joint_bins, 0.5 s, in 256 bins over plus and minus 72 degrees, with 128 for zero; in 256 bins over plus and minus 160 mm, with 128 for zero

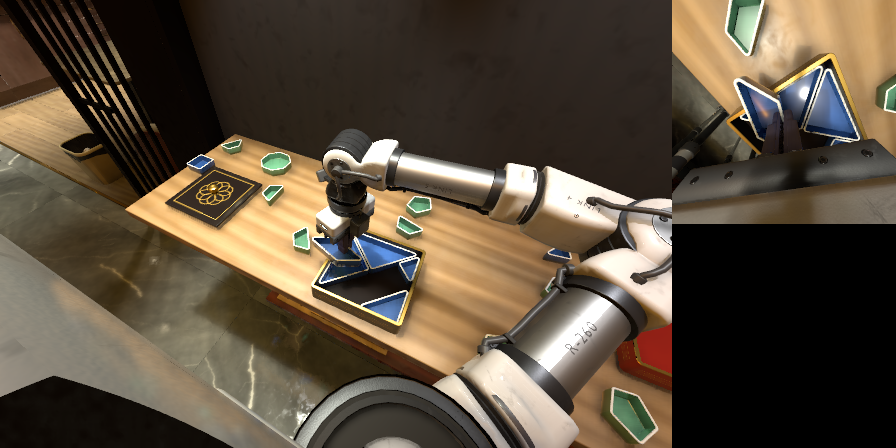R joints 35 101 -84 128 -78 88 21, 564 189 87, 1 0 -100, 95 -30 1, 2. Torso joints 604. Base. Head 28 48. Camera 239 37 554, 59 31 -74, 47 -88 0

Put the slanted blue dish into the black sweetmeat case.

142 125 132 145 128 130 103 1 128 128 128 128 128 128
